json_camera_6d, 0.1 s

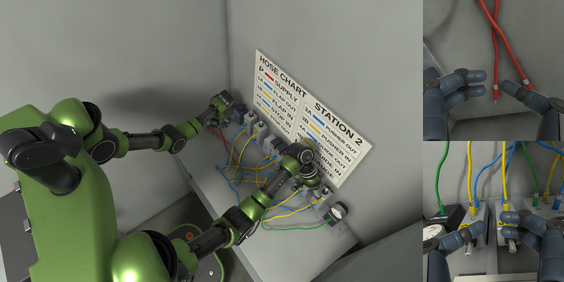R 398 201 1129, 17 48 86, -54 -68 49, 18, tips 0 -18 130, 12 16 131, -12 17 131. L 48 -79 1506, 22 47 85, -97 23 12, 18, tips 0 18 129, 12 -17 131, -12 -17 130. Base. Camera 1277, -10 -52 -85
{"right": {"position": [0.398, 0.201, 1.129], "rotation": [-0.822, 0.552, -0.142, -0.543, -0.685, 0.486], "gripper": 0.018, "thumb": [0.000, -0.018, 0.130], "index": [0.012, 0.016, 0.131], "middle": [-0.012, 0.017, 0.131]}, "left": {"position": [0.048, -0.079, 1.506], "rotation": [0.141, 0.850, -0.507, -0.966, 0.231, 0.119], "gripper": 0.018, "thumb": [0.000, 0.018, 0.129], "index": [0.012, -0.017, 0.131], "middle": [-0.012, -0.017, 0.130]}, "base": [0.000, 0.000, 0.000]}

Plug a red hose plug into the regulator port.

{"right": {"position": [0.398, 0.201, 1.129], "rotation": [-0.822, 0.551, -0.142, -0.543, -0.685, 0.485], "gripper": 0.017, "thumb": [0.000, -0.019, 0.130], "index": [0.012, 0.017, 0.131], "middle": [-0.012, 0.016, 0.130]}, "left": {"position": [0.050, -0.072, 1.517], "rotation": [0.183, 0.836, -0.518, -0.963, 0.258, 0.076], "gripper": 0.016, "thumb": [0.000, 0.017, 0.129], "index": [0.012, -0.015, 0.130], "middle": [-0.012, -0.016, 0.130]}, "base": [0.000, 0.000, 0.000]}
